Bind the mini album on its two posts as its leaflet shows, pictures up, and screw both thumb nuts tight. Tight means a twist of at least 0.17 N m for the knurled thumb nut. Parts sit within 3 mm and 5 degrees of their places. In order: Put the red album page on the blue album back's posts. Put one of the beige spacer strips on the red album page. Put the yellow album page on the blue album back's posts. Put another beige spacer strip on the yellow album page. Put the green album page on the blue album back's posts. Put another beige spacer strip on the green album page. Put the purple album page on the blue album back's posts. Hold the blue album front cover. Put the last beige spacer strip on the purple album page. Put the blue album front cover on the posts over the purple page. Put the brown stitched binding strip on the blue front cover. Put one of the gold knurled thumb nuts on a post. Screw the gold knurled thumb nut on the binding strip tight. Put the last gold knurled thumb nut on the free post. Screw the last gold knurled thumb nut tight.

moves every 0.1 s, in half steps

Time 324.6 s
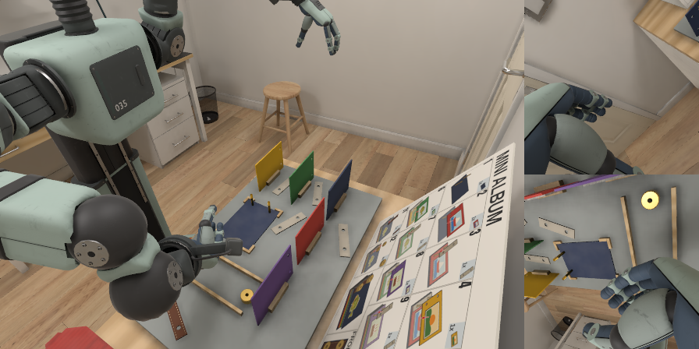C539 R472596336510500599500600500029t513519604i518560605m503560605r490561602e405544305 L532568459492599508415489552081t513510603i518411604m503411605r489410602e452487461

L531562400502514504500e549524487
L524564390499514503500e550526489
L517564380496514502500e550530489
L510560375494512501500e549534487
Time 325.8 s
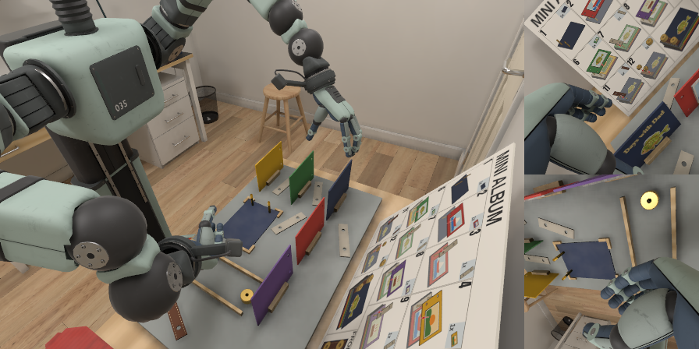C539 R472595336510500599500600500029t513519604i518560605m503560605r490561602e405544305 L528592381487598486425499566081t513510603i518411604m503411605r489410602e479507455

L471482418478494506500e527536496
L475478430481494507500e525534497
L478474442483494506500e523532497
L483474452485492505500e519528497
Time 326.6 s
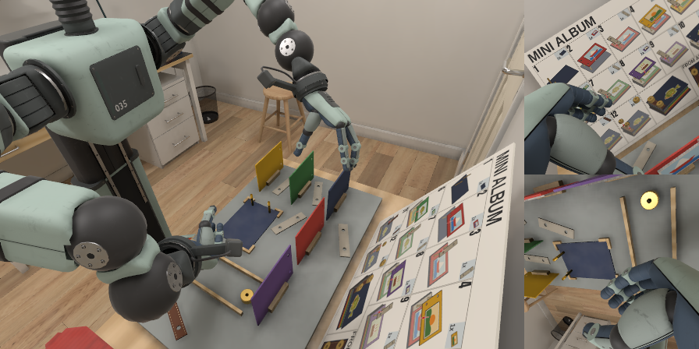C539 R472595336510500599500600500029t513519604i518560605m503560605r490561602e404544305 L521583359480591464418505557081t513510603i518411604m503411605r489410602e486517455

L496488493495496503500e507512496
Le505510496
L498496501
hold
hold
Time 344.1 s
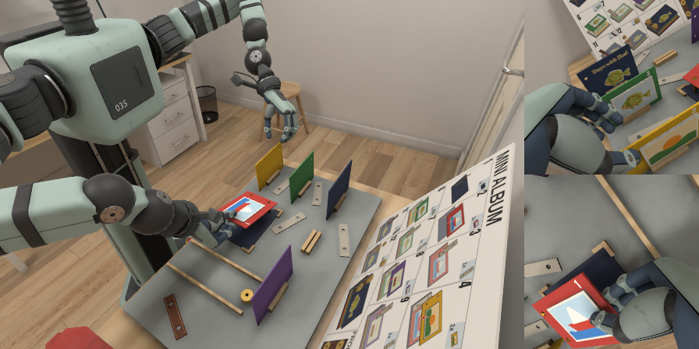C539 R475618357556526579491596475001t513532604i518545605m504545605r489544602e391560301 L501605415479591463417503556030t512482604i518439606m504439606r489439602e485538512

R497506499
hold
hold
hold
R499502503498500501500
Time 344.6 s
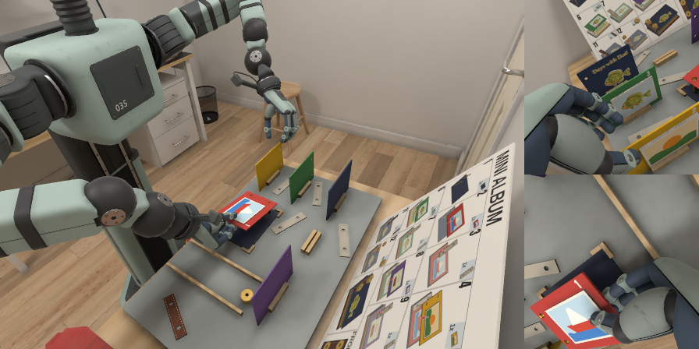C539 R475618357556526579491596475001t513532604i518545605m504545605r489544602e391560301 L501605415479591463417503556030t512482604i518439606m504439606r489439602e485538512

R499506503496500502500
R500508504495500503500
R500508504493500504500
R499508503493500504500
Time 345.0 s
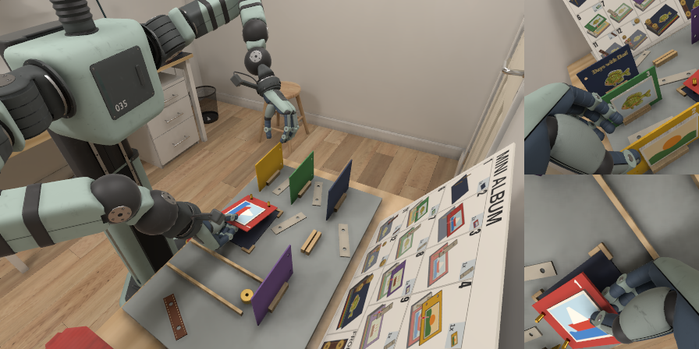C539 R476620358555530578489595471001t513532604i518545605m504545605r489544602e394560302 L501605414479591463417503556030t512482604i518439606m504439606r489439602e485538512

R497510499493500504500t500508498i499495499
R497510499492500506500t500503499i500498499m500499499r500499500
R498510501494500505500t500499500i500500499m500501500r500501500
R499506503495500503500i500501500
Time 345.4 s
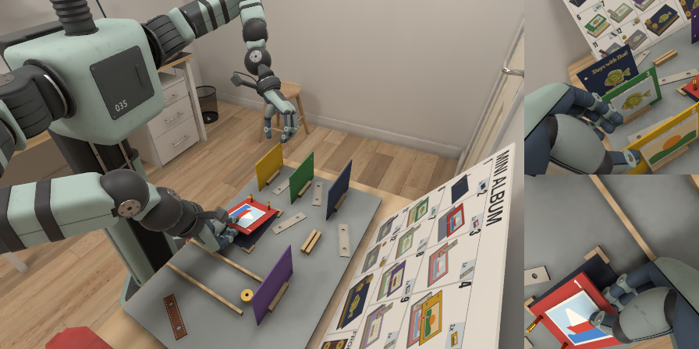C539 R476623357554536576485593466002t513531604i518546605m504545605r489544602e397560302 L501605415479591463417503556030t512482604i518439606m504439606r489439602e485538512

Rt500499500i500501500m500501500r500502500
Ri500501500m500501500
Rt500497500i500503500m500503500r500503500
Rm500503500r500503500
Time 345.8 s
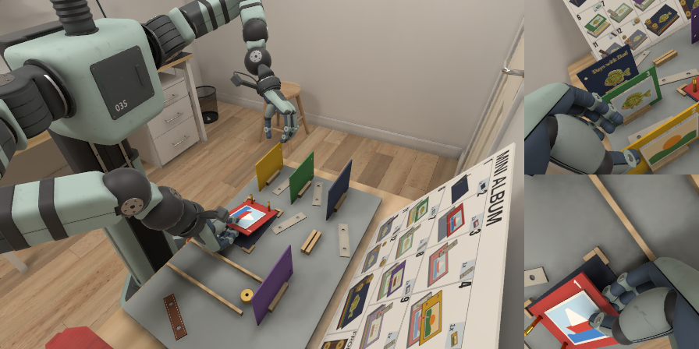C539 R476623358554537576485593465006t513529604i518548605m504547605r489546602e397560302 L501605415479591463417503556030t512482604i518439606m504439606r489439602e485538512

Rt500499500
hold
hold
R497500499499500503500
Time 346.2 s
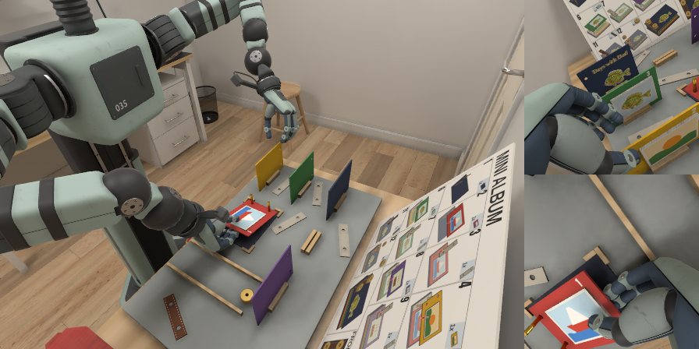C539 R476623358554537576485593465009t513528604i518550605m504549605r489549602e397560302 L501605415479591463417503556030t512482604i518439606m504439606r489439602e485538512

R497500499498500505500
R498500496494502510500
R496502493489502514500e526496507
R496502491485502519500
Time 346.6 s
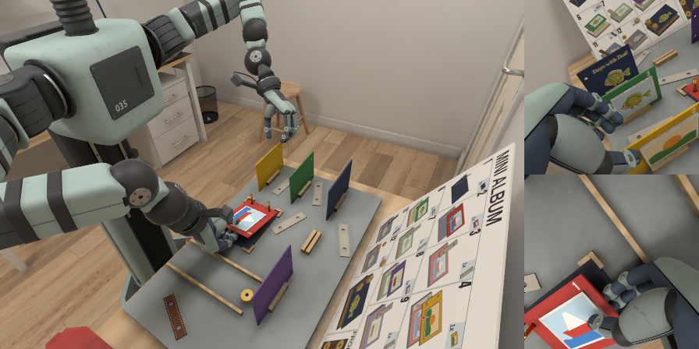C539 R475624356551546573477589461009t513528604i518550605m504549605r489549602e400559303 L501605415479591464417503556030t512482604i518439606m504439606r489439602e485538512

R496502491481500520500
R495500489477500520500
R492500488476500519500
R494496487476496514500e543462519
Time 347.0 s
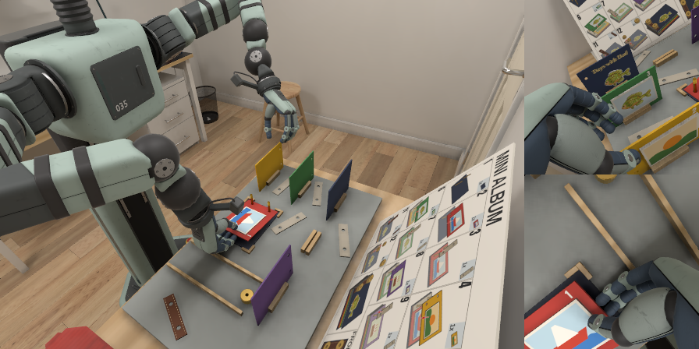C539 R474625353543563564465577447009t513528604i518550605m504549605r489549602e410555306 L501605415479591464417503556030t512482604i518439606m504439606r489439602e485538512

R499488485476490510500e544450525
R511476486475478503500i500501500m500502500r500502500e540440527
R522466489475466499500r500503500e537434531
R537458493474452493500t500499500e541426542
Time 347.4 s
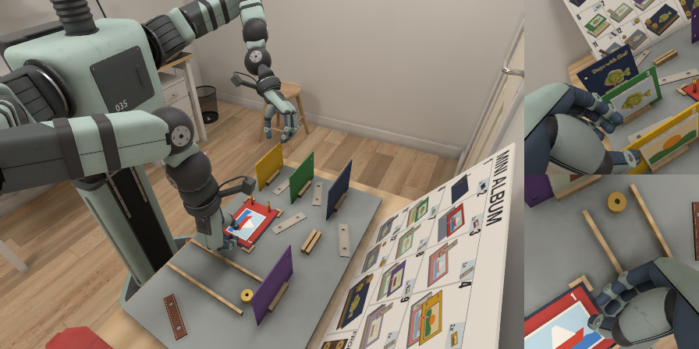C539 R477620350530575558476565428010t513528604i518551605m504551605r489551602e418543311 L501605415479591464417503556030t512482604i518439606m504439606r489439602e485538512

R550450498472442489500i499501500e540432545
R563454500471438487500
R568460502471436487500
R570472501471436487500
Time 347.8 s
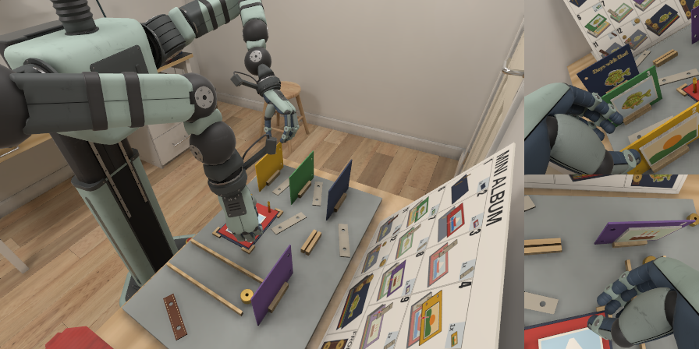C539 R490612350511585551518549415012t513527604i517552605m504551605r489552602e426531321 L501605415479591463417503556030t512482604i518439606m504439606r489439602e485537512

R572480502471436487500
R574490501471436487500
R577494502472436485500
R579500501472434485500
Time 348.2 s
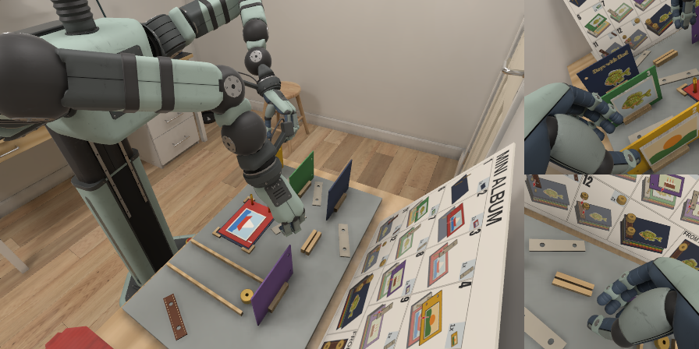C539 R506610350499594535560528425012t513527604i517552605m504551605r489552602e434528330 L501605415479591463417503556030t512482604i518439606m504439606r489439602e485537512

R578504500473436486500
R578510500471436487500
R574518501471438487500
R568528502474440488500
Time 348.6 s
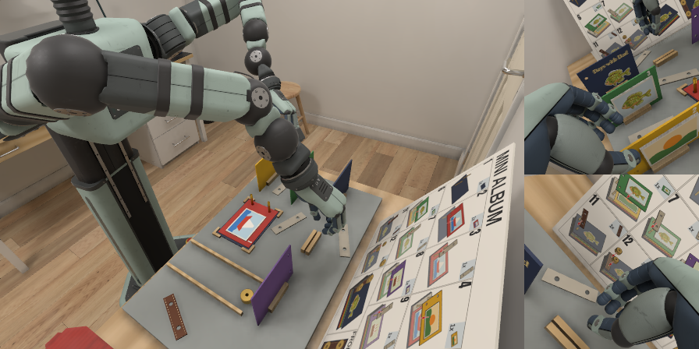C539 R523613349496599513590510457012t513527604i517552605m504551605r489552602e441531338 L501605415479591463417503556030t512482604i518439606m504439606r489439602e485537512

R557534499479448488500
R541538498484458490500
R528536497488470493500
R513526500493482495500
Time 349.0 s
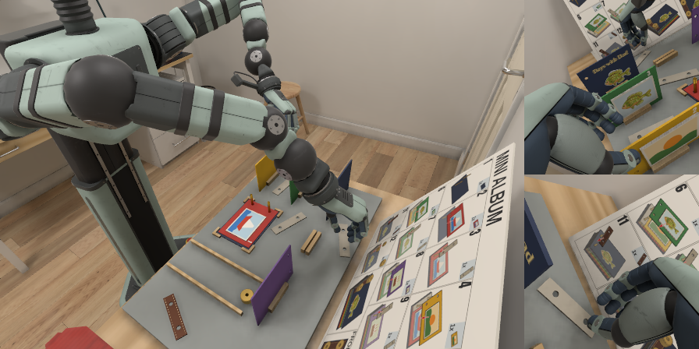C539 R532621348499600501598501483012t513527604i517552605m504551605r489552602e445539342 L501605415479591463417503556030t512482604i518439606m504439606r489439602e485537512

R504516500496492497500
R498508501
hold
hold
hold
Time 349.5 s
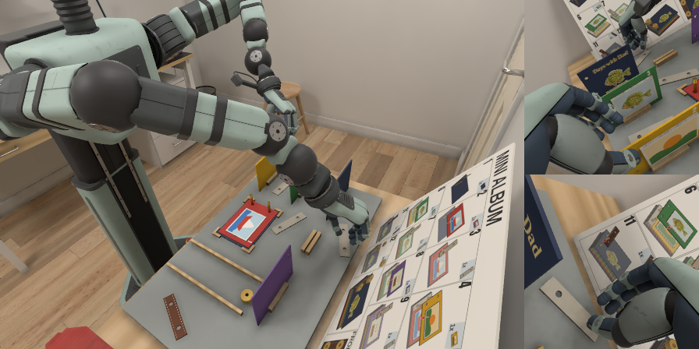C539 R533622349500600500599500485012t513527604i517552605m504551605r489552602e446540343 L501605415479591463417503556030t512482604i518439606m504439606r489439602e485537512

hold
hold
R496498497
hold
R496498497
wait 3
Rt500496501i500506501m500497498
Rt499485502i499518502m500488488r501491494
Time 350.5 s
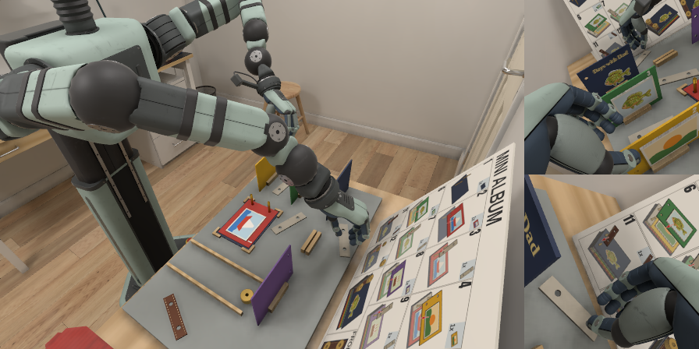C539 R533622348500600500599500485013t513526605i517553606m504551605r489552602e446540342 L501605415479591463417503556030t512482604i518439606m504439606r489439602e485537512

Rt500472501i497529500m501484472r502481478
Rt500468498i496530497m501489464r502483464
Rt500476497m501498472r501491465
Rm500501486r500500480
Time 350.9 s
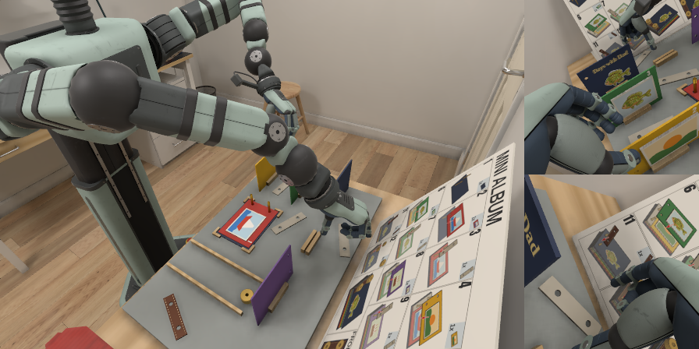C539 R533622348500600500599500485054t513494605i514586605m505536567r491532566e446540342 L501605415479591463417503556030t512482604i518439606m504439606r489439602e485537512

Ri499503499m500501495r500500492
Rr500500496
Rr500501496
hold
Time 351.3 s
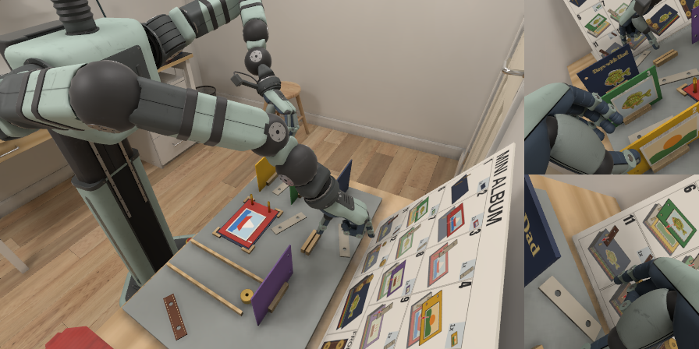C539 R533622348500600500599500485061t512489603i513589604m505537563r491533557e446540342 L501605415479591463417503556030t512482604i518439606m504439606r489439602e485537512

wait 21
Rt500503501i500498501
R496502500t501508501i500491500
R496508500t501511498i500488496
R497512499t500512492i500487491
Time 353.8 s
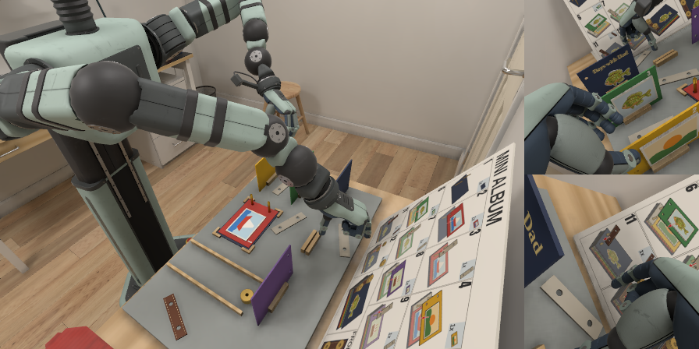C539 R532623348500600500599500485048t513497604i513580604m505537562r491534556e446541342 L501605415479591463417503556030t512482604i518439606m504439606r489439602e485537512

R497514499t500511488i500490488
R497516499t500510489i500491491
R497516499t501510493i501491495
R497516499t500509497i500497499
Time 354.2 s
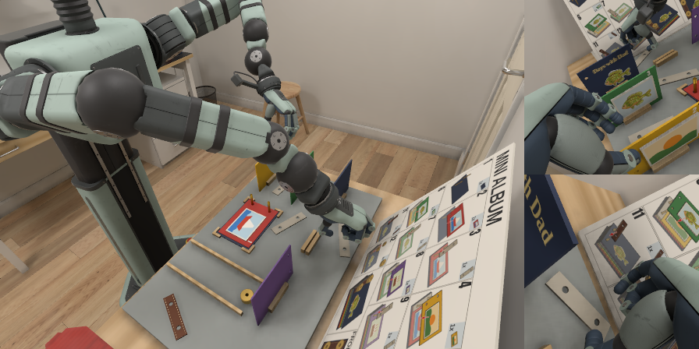C539 R533627348500600500599500485028t513511592i513566591m505537562r491534556e447543343 L501605415479591463417503556030t512482604i518439606m504439606r489439602e485537512

R496516500t500502499i500497500
R496516500t500503500i500497500
R497516499t500499500i500498500
R499518498t500503499i500496499m500500497r500500498
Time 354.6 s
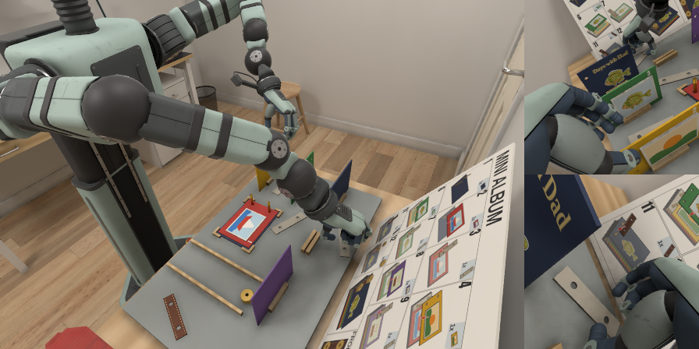C539 R533630348500600500599500485021t513516591i514563591m505537562r491534556e447546343 L501605415479591463417503556030t512482604i518439606m504439606r489439602e485537512

R498518501t500500499i500499500m501500500r501500500e503526501
R498514501i500499500m500500501
R496510497t500502500i500497500m500500499r500500499
Rt500500501i500501500m500500501r499500500
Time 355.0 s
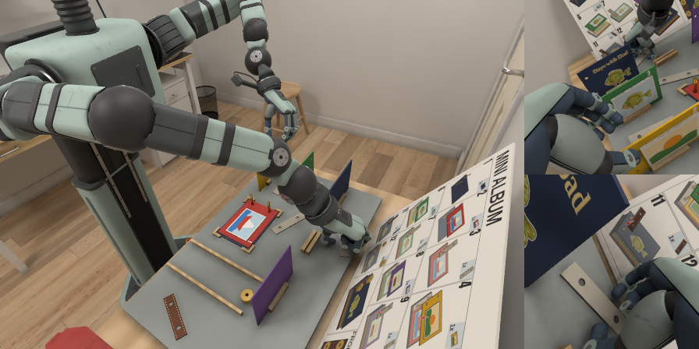C539 R533634349500600500599500485019t513516590i514561591m505537562r492534555e448549343 L501605415479591463417503556030t512482604i518439606m504439606r489439602e485538512

R496502500t500501501
Ri500499501m500500501r500500501
Rt501504500i500496501
Rt501505500
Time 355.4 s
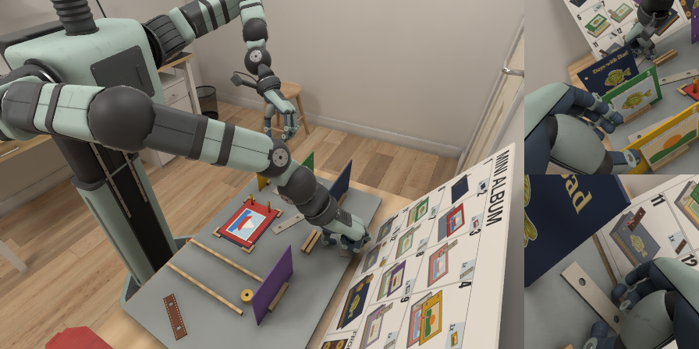C539 R533634349500600500599500485017t513518591i514560591m505537562r491534555e448549343 L501605415479591463417503556030t512482604i518439606m504439606r489439602e485538512

Ri501495501
Ri501495501
Rt500502500
Rt500502500i500495500
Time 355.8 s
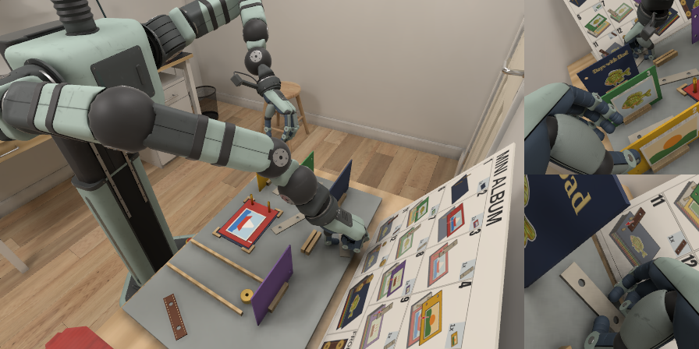C539 R533634349500600500599500485010t514523591i515554592m505537562r492534555e448549343 L501605415479591463417503556030t512482604i518439606m504439606r489439602e485538512

Rt500503500i500495500
Ri500499500
Rt500501499i500498499
Rt501503498i501497498m500500498r500500498
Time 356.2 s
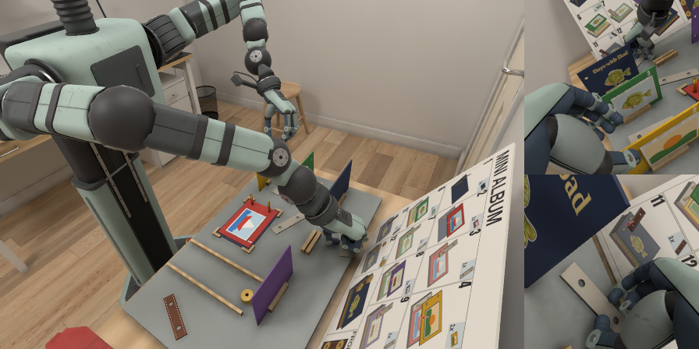C539 R533634349500600500599500485008t514524591i515553591m505536562r492534555e448549343 L501605415479591463417503556030t512482604i518439606m504439606r489439602e485538512

Rm500500497
Rt501504499i501495499r500500497
Rt500503499m500500497
Rr500500498
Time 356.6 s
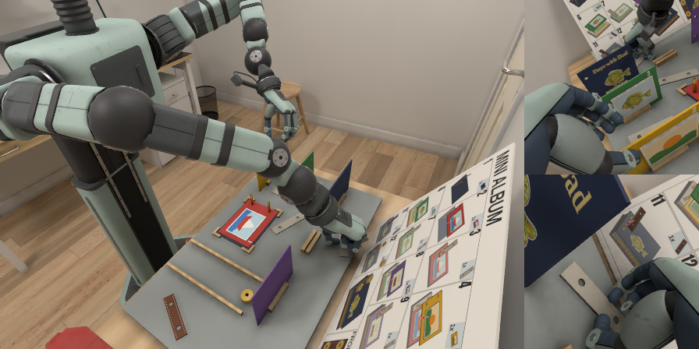C539 R533634349500600500599500485008t514524590i515552591m505537559r492534552e448549343 L501605415479591463417503556030t512482604i518439606m504439606r489439602e485538512

Rm500500497r500500498
hold
hold
Rm500501499r500501499
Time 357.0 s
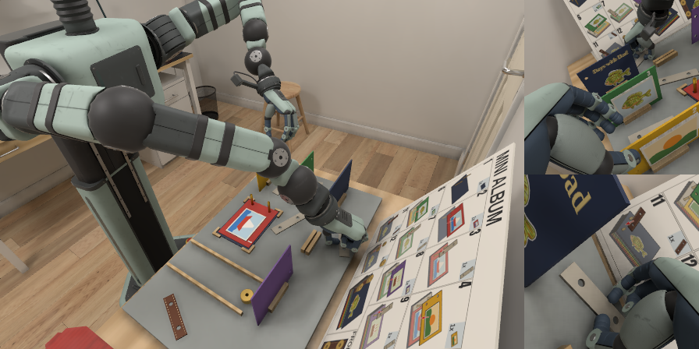C539 R533634349500600500599500485008t514524591i515552592m505537556r492534550e448549343 L501605415479591463417503556030t512482604i518439606m504439606r489439602e485538512

hold
hold
hold
hold
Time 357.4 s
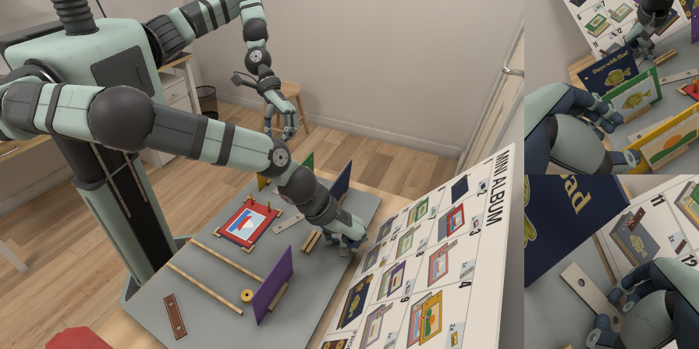C539 R533634349500600500599500485008t514524591i515552592m505537555r492535550e448549343 L501605415479591463417503556030t512482604i518439606m504439606r489439602e485538512

hold
hold
hold
hold
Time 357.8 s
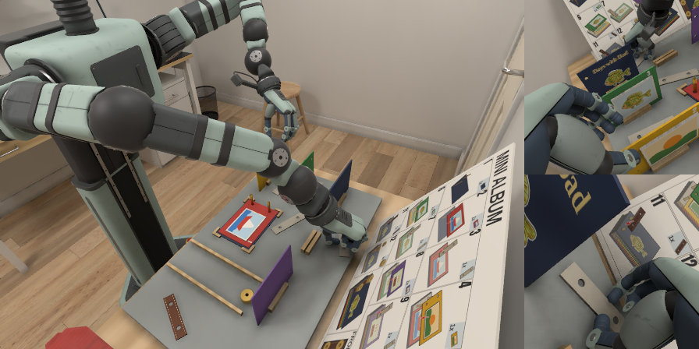C539 R533634349500600500599500485008t514524591i515552592m505537555r492535550e448549343 L501605415479591463417503556030t512482604i518439606m504439606r489439602e485538512

hold
hold
hold
hold
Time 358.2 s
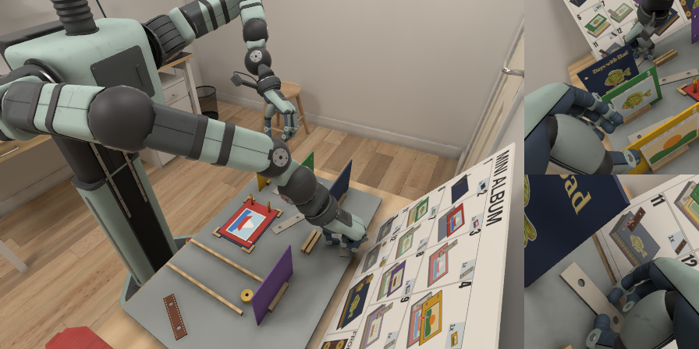C539 R533634349500600500599500485008t514524591i515552592m505537555r492535550e448549343 L501605415479591463417503556030t512482604i518439606m504439606r489439602e485538512

hold
hold
hold
hold
hold
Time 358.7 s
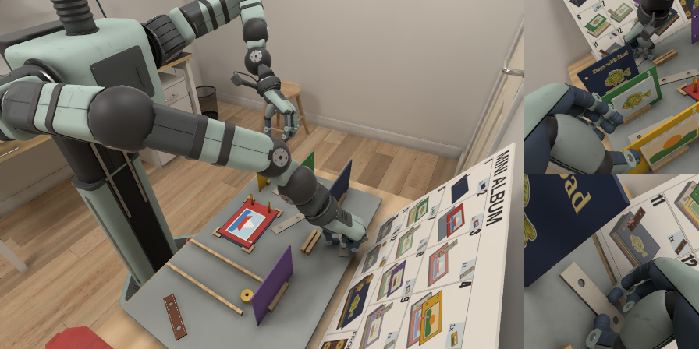C539 R533634349500600500599500485008t514524591i515552592m505537555r492535550e448549343 L501605415479591463417503556030t512482604i518439606m504439606r489439602e485538512

hold
R496500500
R496498500
R496494500
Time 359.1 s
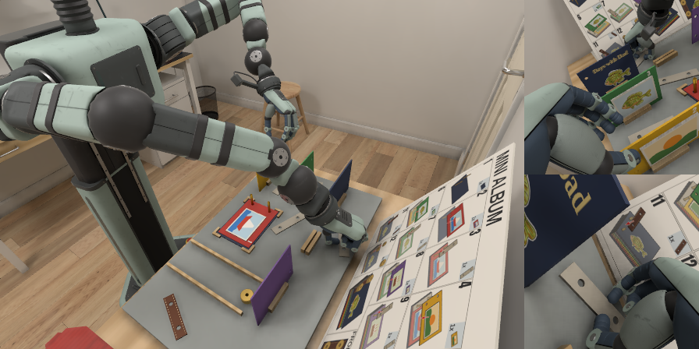C539 R533633349500600500599500485008t514524591i515552592m505537555r492535550e448549343 L501605415479591463417503556030t512482604i518439606m504439606r489439602e485538512

R496488500m500500499r500501499
R497482499
R497478499r500501499
R497470499502498499500m500500499r500500499
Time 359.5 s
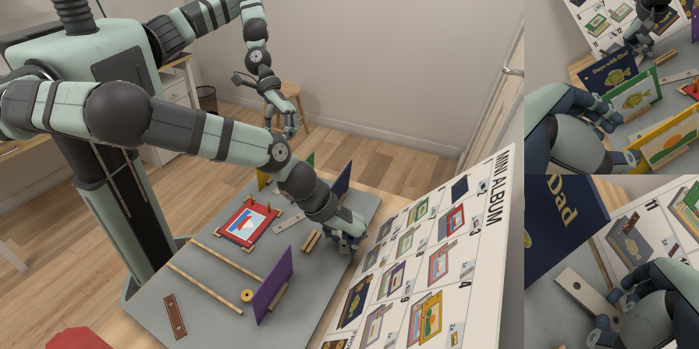C539 R533631349500600500599500485008t514524591i515552592m505537555r492536549e447547343 L501605415479591463417503556030t512482604i518439606m504439606r489439602e485538512

R497460499503494501500
R497444499501488502500
R496426497502482504500
R494410496504474505500
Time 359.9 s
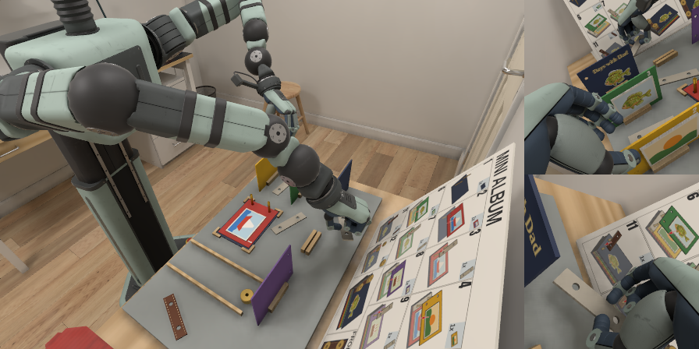C539 R533620349498600501600502493008t514524591i515552592m505538554r492536548e445540341 L501605415479591463417503556030t512482604i518439606m504439606r489439602e485538512

R490402498505466506500
R485404505505460506500
R477416511505458506500
R461440521505460506500
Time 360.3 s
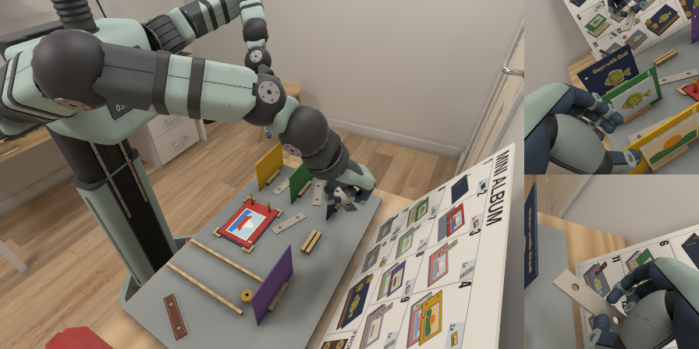C539 R530601350494600504598506520008t514524591i515552592m505537554r492536548e441529340 L501605415479591463417503556030t512482604i518439606m504439606r489439602e485538512

R443460530506460508500
R428488540506460508500
R421512548506458508500
R416532550507458505500e481502469
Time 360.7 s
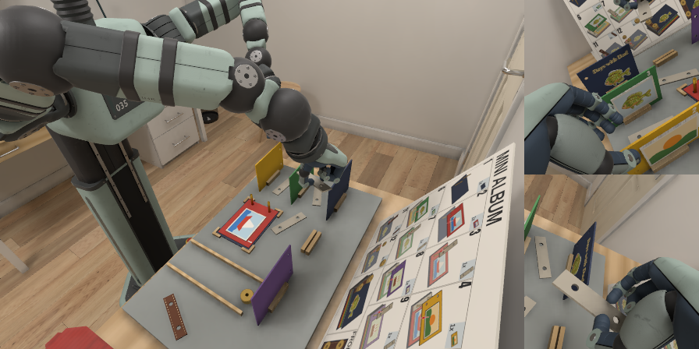C539 R517597358487599504587509548008t514524591i515552592m505537554r492536548e435523335 L501605415479591463417503556030t512482604i518439606m504439606r489439602e485538512

R416542550507460505500e484508472
R418552551506460508500e495516480
R425556550506460508500
R434556548505466506500
